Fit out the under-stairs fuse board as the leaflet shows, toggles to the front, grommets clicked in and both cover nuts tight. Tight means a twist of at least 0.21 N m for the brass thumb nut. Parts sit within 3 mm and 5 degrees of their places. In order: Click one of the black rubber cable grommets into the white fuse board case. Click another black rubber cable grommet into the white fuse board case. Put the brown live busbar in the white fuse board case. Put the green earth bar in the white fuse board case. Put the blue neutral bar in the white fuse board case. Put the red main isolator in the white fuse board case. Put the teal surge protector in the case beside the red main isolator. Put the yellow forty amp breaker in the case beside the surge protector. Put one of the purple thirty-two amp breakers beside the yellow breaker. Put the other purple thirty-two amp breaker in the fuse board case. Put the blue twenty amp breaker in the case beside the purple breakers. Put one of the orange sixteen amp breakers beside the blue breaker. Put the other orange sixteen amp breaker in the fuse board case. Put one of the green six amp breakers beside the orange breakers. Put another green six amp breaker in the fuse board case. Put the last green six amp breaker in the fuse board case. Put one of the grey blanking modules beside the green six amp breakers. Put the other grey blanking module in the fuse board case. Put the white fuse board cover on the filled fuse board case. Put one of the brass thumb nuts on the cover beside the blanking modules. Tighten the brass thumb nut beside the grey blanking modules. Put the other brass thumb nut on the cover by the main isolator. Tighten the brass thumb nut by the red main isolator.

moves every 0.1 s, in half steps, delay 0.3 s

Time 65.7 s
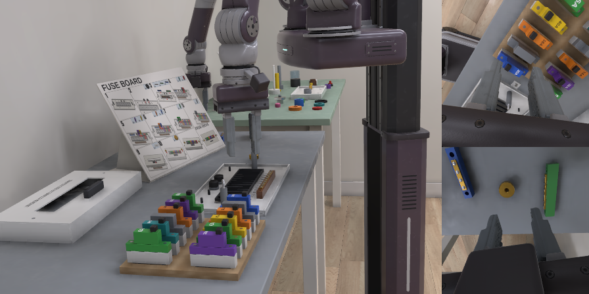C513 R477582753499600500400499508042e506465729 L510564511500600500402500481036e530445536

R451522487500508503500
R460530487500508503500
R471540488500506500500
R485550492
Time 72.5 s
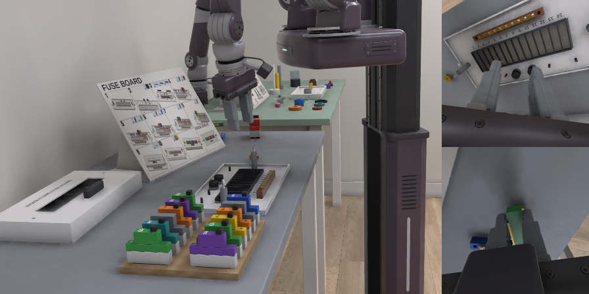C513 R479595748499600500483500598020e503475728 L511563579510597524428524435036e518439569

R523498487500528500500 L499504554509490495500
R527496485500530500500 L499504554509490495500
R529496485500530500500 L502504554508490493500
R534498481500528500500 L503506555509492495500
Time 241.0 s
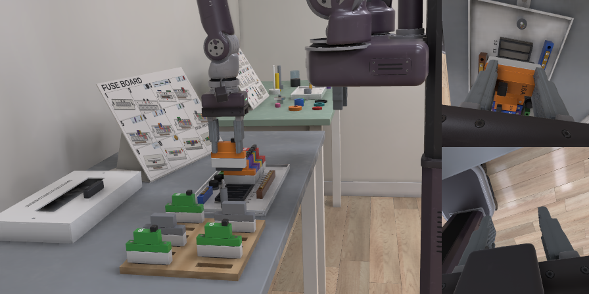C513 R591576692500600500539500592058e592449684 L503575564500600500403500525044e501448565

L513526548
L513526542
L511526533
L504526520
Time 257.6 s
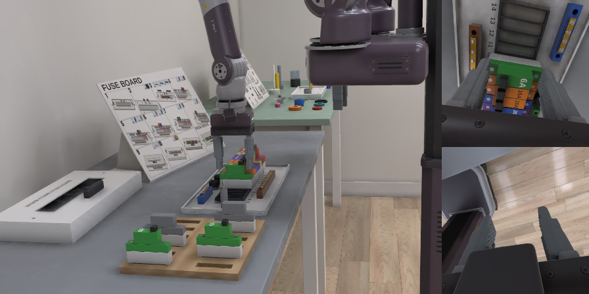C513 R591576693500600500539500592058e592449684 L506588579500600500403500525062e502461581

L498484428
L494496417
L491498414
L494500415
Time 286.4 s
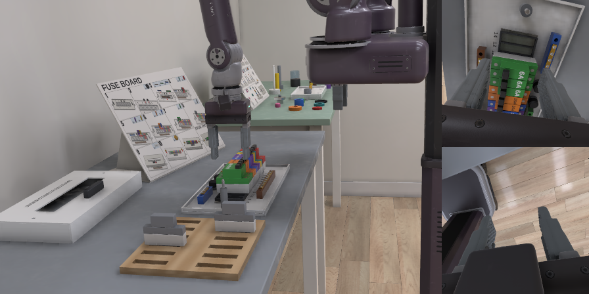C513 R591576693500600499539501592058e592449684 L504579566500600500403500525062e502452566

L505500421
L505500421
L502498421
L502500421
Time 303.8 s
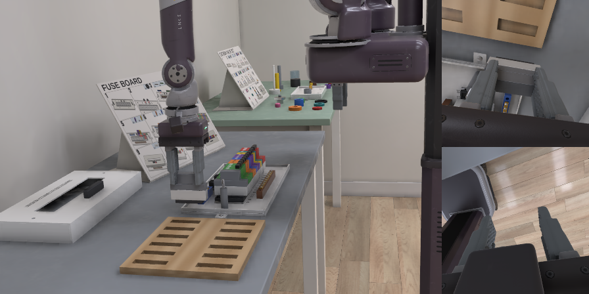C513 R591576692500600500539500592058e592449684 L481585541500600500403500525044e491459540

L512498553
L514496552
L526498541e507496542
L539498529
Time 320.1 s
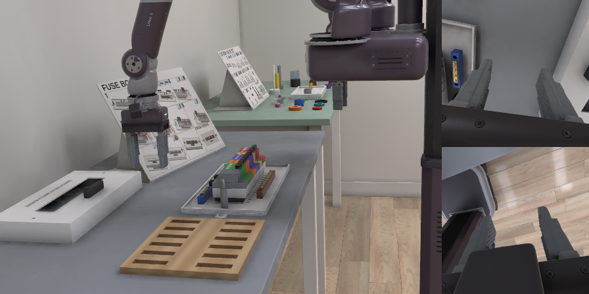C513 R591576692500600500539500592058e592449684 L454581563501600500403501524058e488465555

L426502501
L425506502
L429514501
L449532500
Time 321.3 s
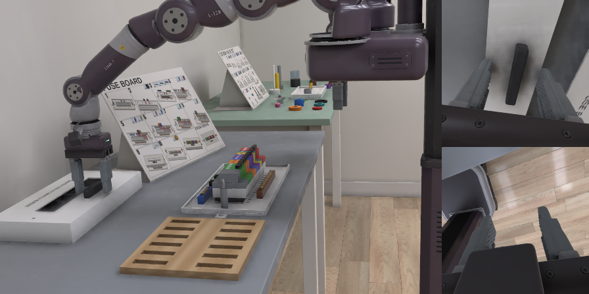C513 R591576692500600500539500592058e592449684 L424594564501600500403501523058e483501553

L501498502500500500460
L503498503500500500460
L501498502500500500460
L503500500500500500480
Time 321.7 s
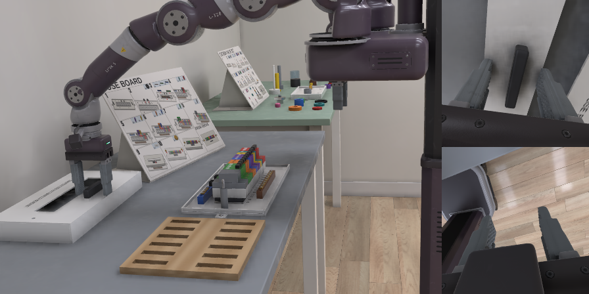C513 R591576692500600500539500592058e592449684 L424595564500600500403500523058e483502553

hold
hold
hold
L502496499
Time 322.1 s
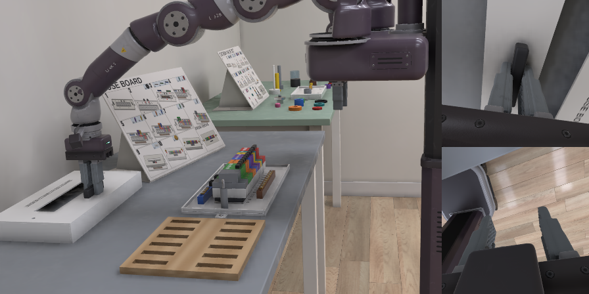C513 R591576692500600500539500592058e592449684 L424595564500600500403500523013e483502553

L502492499
L502486499
L502482499
L502478499
L503476497
L503474497
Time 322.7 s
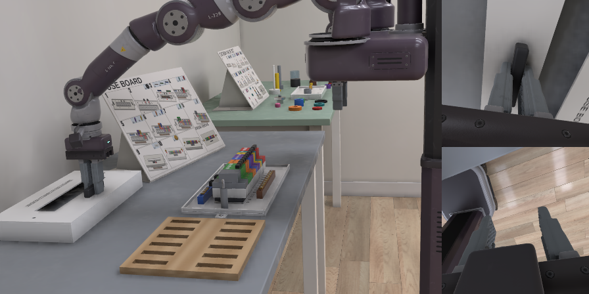C513 R591576692500600500539500592058e592449684 L425594564501600500403501523013e483501553

L505478496
L503484497
L503488497
hold
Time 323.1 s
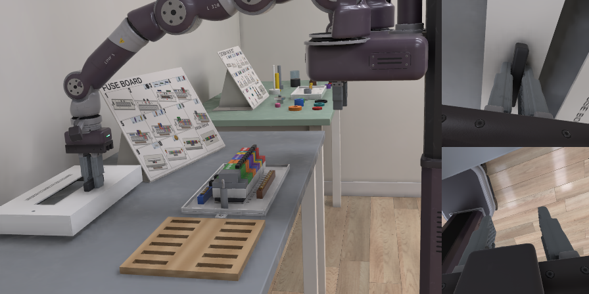C513 R591576692500600500539500592058e592449684 L425590564501600500403501523013e482496553

hold
hold
hold
hold
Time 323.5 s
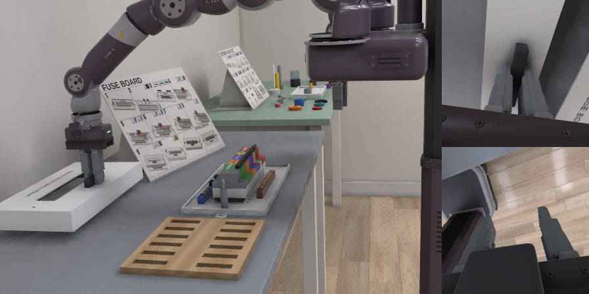C513 R591576692500600500539500592058e592449684 L426589564501600500403501523013e482493553

L504494499
L509494498
L516492497
L521490497
L530486495
L536486492
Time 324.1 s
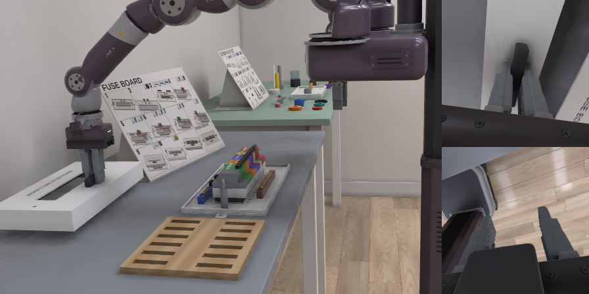C513 R591576692500600500539500592058e592449684 L426589564501600500403501523013e482491553

L543486491501500502500
L546486492
L546484492
L546486492
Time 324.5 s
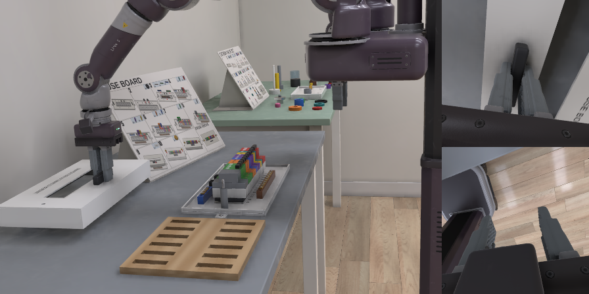C513 R591576692500600500539500592058e592449684 L433587563500600500403500523013e483480553

L546486492
L545484490
L544482493
L546482494
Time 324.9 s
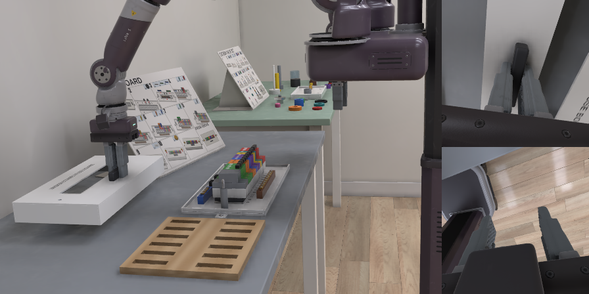C513 R591576692500600500539500592058e592449684 L442585561500600500403499523013e486472553

L546480497
L546480497
L545480500
L544480499500502500500
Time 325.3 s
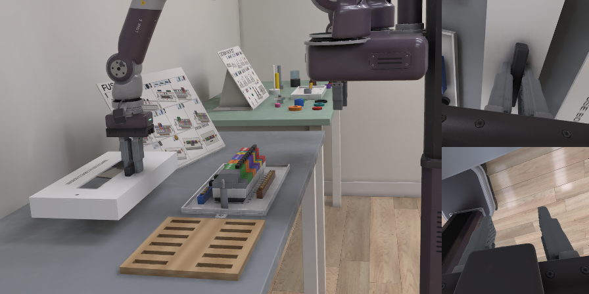C513 R591576692500600500539500592058e592449684 L451582560500600500403500523013e488466553

L545478500
L544478501
L544478501
L545478503
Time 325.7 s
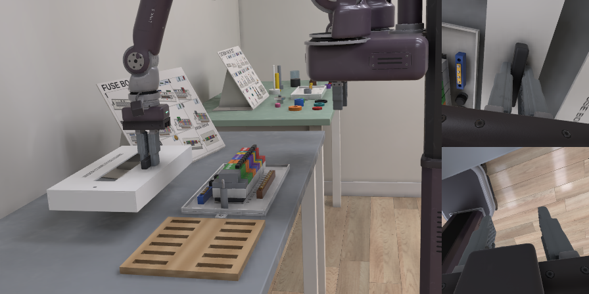C513 R591576692500600500539500592058e592449684 L461578560500600500403500524013e492457553

L546480504
L545482506
L545484509
L543484510
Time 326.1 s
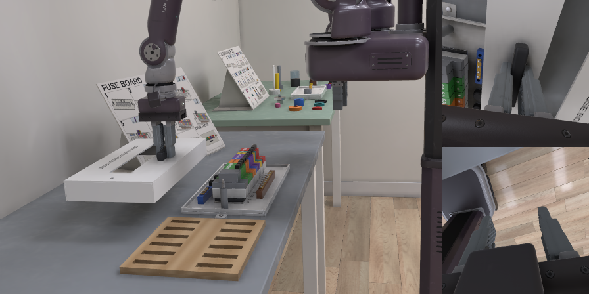C513 R591576692500600500539500592058e592449684 L469574561500600500403500524013e495453554

L543486513
L543490516
L543492518
L544494520
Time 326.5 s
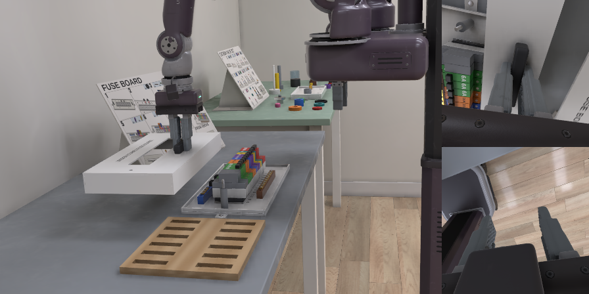C513 R591576692500600500539500592058e592449684 L479571563500600500403500524013e501447557

L541496523
L541496523
L541496523
L543496521
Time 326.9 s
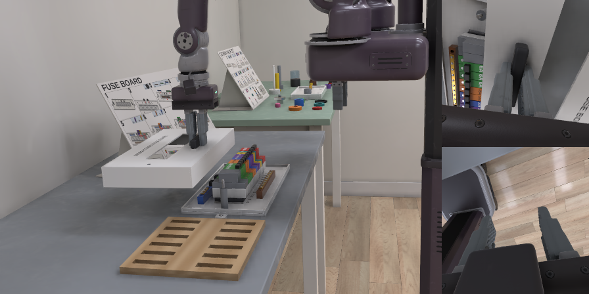C513 R591576692500600500539500592058e592449684 L487570567500600500403500524013e503445560

L541496523
L540496524
L540496524
L541496523500502500500
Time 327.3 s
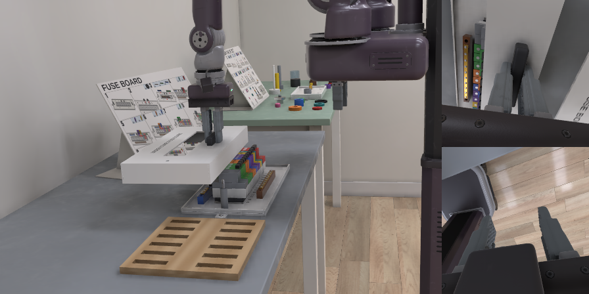C513 R591576692500600500539500592058e592449684 L496570572500600500403500524013e507444566

L541498523
L541498523
L540496521
L538496519
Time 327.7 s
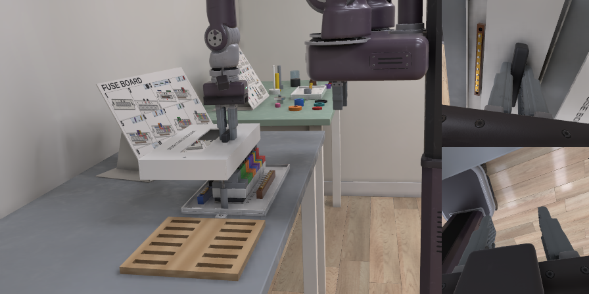C513 R591576693500600500539500592058e592449684 L504570577500600500403500524013e512444572

L540494521
L540496521
L540498521
L536504519
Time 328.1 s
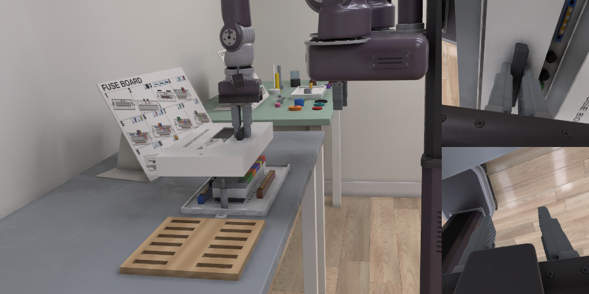C513 R591576693500600500539500592058e592449684 L513571582500600499403500524013e518444577

L526520514
L514534507
L504538502
L500534500
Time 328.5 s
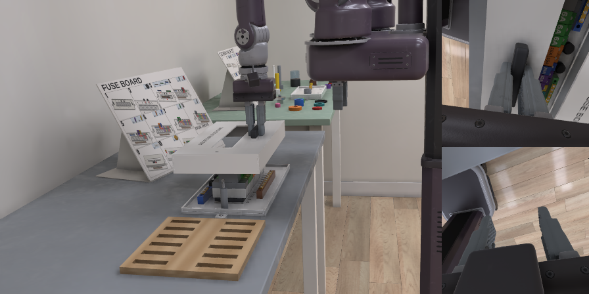C513 R591576693500600500539500592058e592449684 L522572587500600499403500524013e527446581

L499528498
L500522497
L503514497
L503506497
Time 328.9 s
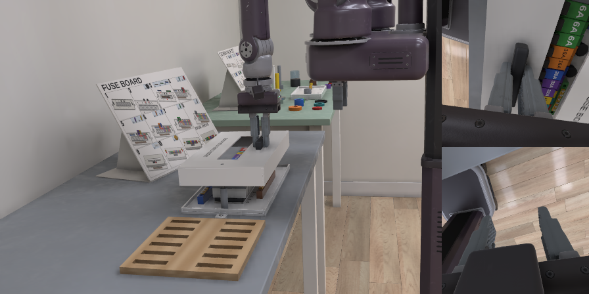C513 R591576692500600500539500592058e592449684 L523580588500600499403501524013e528454581

hold
L500498497
hold
hold
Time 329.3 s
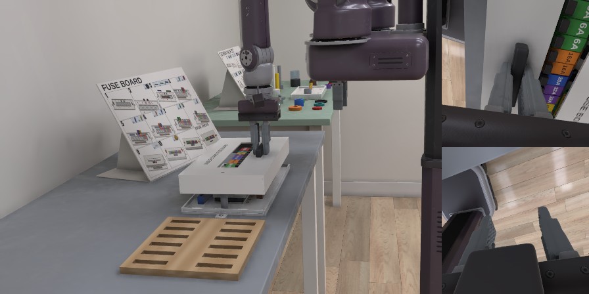C513 R591576693500600500539500592058e592449684 L523583588500600500403500525013e528457581

hold
L502502496
L502508496
L502510496
L500508497
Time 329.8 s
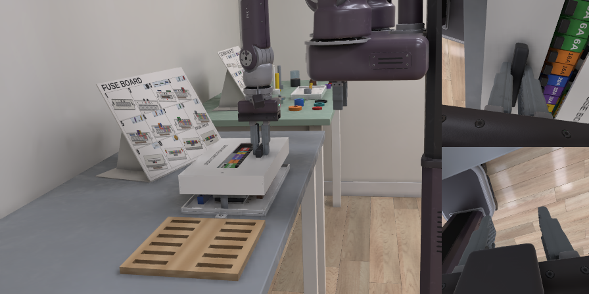C513 R591576692500600500539500592058e592449684 L523583588500600500403500525013e528457581

L502504499501500502500
L502502499
L503502497
L502502496e491504511
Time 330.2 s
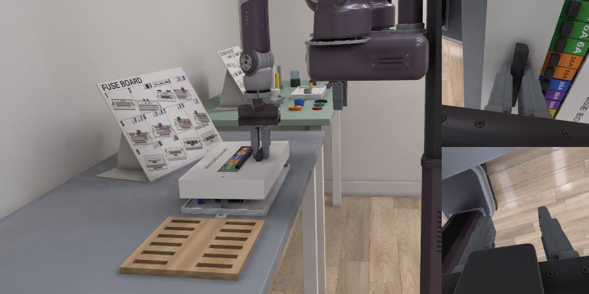C513 R591576692500600500539500592058e592449684 L523586588500600500403500525013e528459581

L502502496
L502502499
L502502499
L500502497
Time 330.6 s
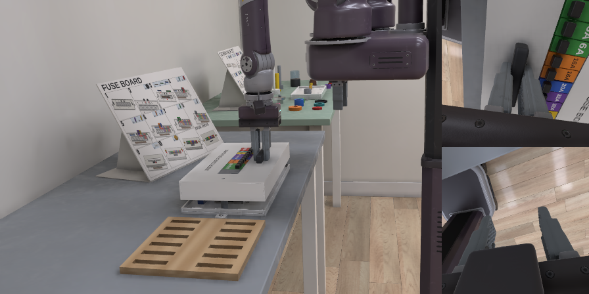C513 R591576693500600500539500592058e592449684 L523587588500600500403500525013e527460582

L500502497
L502502499
hold
hold
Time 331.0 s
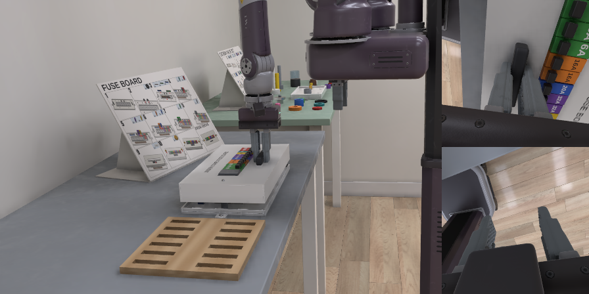C513 R591576693500600500539500592058e592449684 L523588588500600500403500525013e526461583

hold
Re499500498 L502498496e494500508
L502502496
L502504499501500502500
L502506499
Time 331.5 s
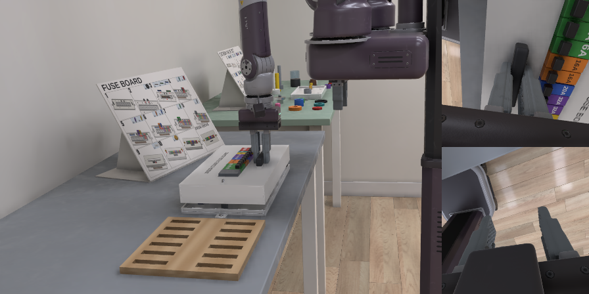C513 R591576692500600500539500592058e592449684 L523589588500600500403500525013e526462584

L502504499
L500502497
L500500497
L500502497
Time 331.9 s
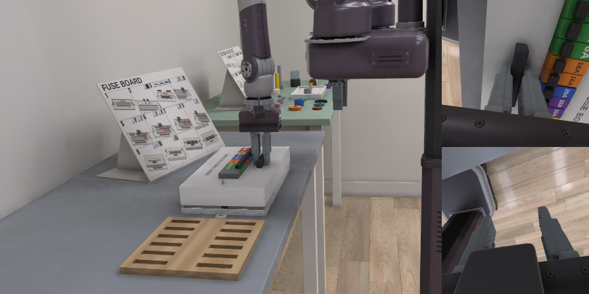C513 R591576693500600500539501592058e592449684 L523590588500600500403500525013e525463585

L502502499
L502502499
hold
L502504499
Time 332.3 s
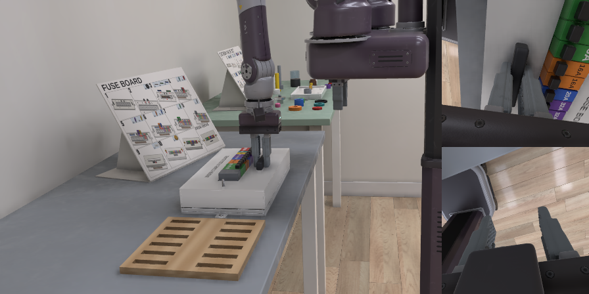C513 R591576692500600500539500592058e592449684 L523591588500600500403500525013e525464585

L500506497
L500496497500500500500
hold
hold
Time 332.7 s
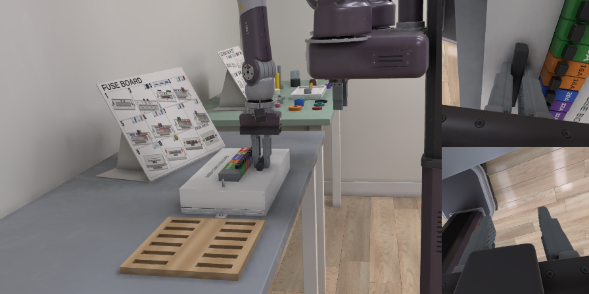C513 R591576692500600500539500592058e592449684 L523591588499600500403499525013e525464585

hold
hold
hold
L502500499500500500515
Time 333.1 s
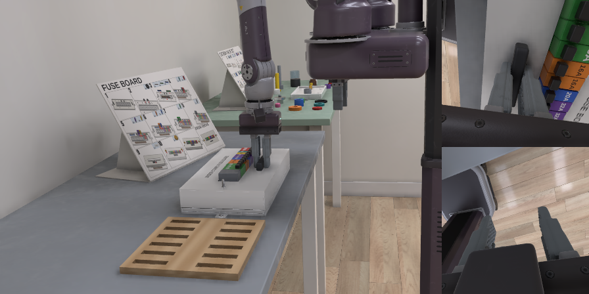C513 R591576693500600500539500592058e592449684 L523591588500600500403500525013e525464585

hold
hold
hold
hold
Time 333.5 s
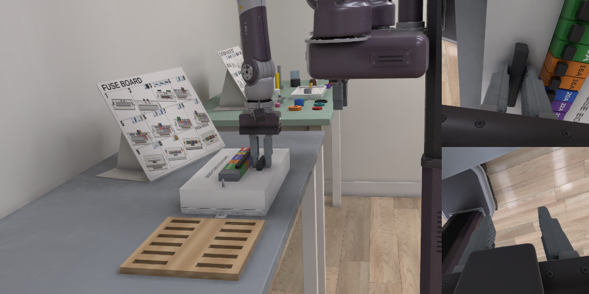C513 R591576692500600500539500592058e592449684 L523591588500600500403500525029e525464585

hold
L500498497
L500496497
L502490499
L502482499
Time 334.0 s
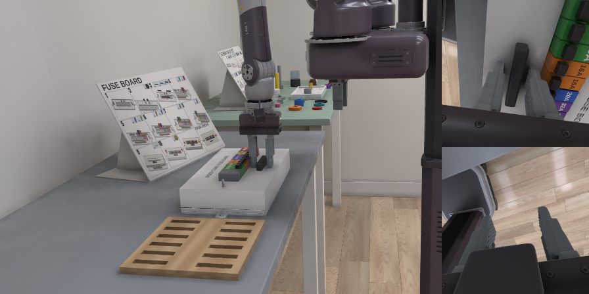C513 R591576692500600500539500592058e592449684 L523591588499600500403500525029e525464585

L502472499e502474499
L500464497
L502462496
L503462497
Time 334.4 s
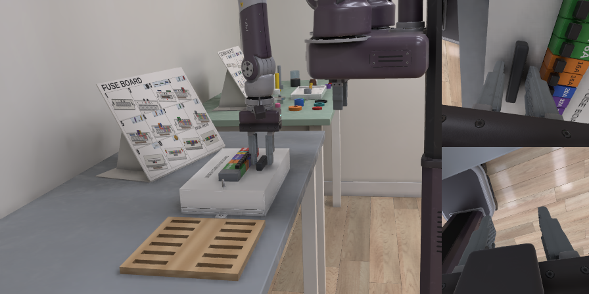C513 R591576692500600500539500592058e592449684 L523589588500600500403500525028e526462584

L502464499
L500472497
L499480498
hold
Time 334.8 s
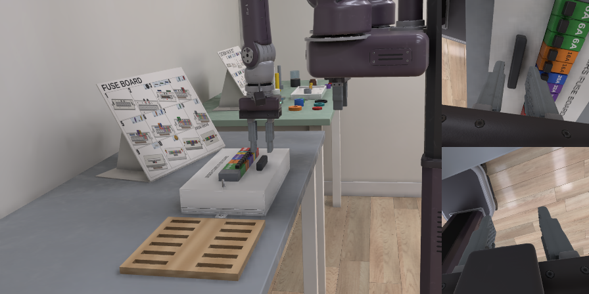C513 R591576693500600500539500592058e592449684 L523581588499600500403499525028e527455583

hold
hold
Le508502491
B501496502
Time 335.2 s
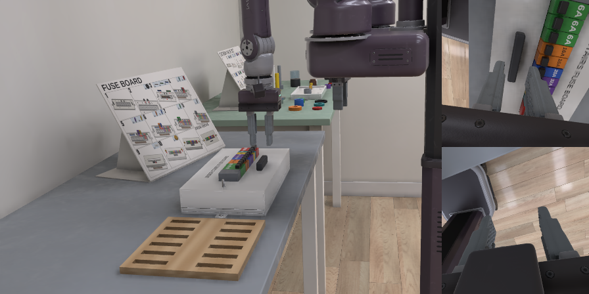C513 R591576692500600500539500592058e592449684 L523577588500600500403500525028e528451582

B504486507
B509472513
B513459519
B516450524
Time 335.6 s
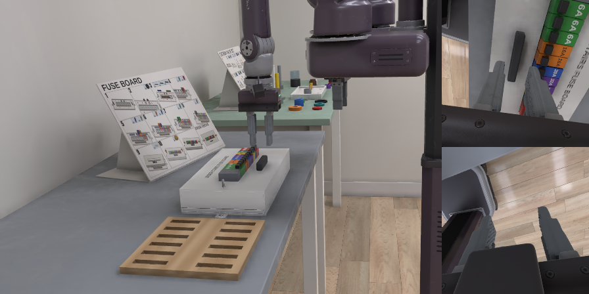C513 R591576693500600500539500592058e592449685 L523577588500600500403500524028e528451582

B518445527
B519443528
B517446526
B515453523
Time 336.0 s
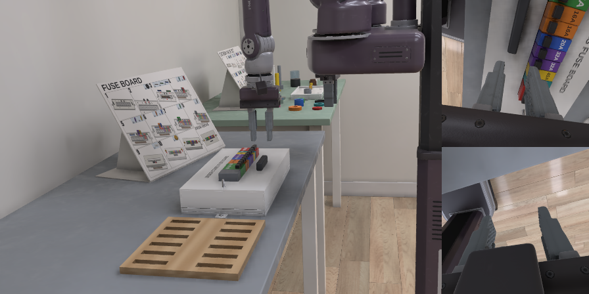C513 R586576712500600500533500594058e588449701 L524577603500600500402500519028e529451595

B511463518
B507476512
hold
L503498492
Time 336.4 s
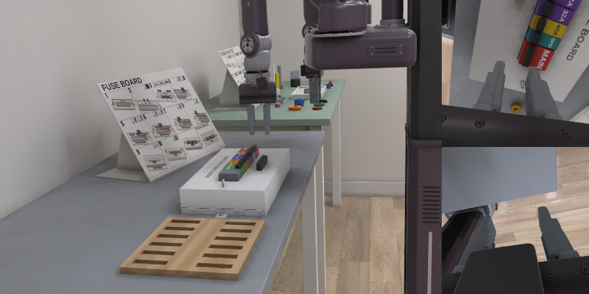C513 R577576734500600499526501596058e580449723 L524577621500600500401500511028e530451613

hold
hold
hold
hold
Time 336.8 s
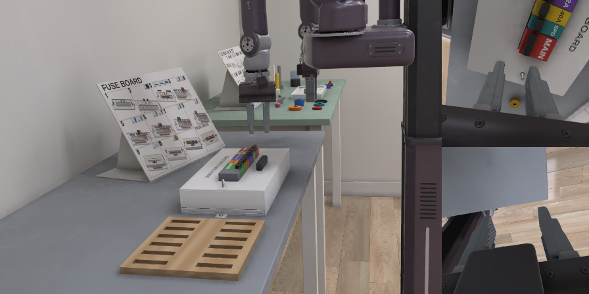C513 R576575737500600500525500597058e578449729 L524577623500600500400500510028e530451618

hold
hold
hold
hold
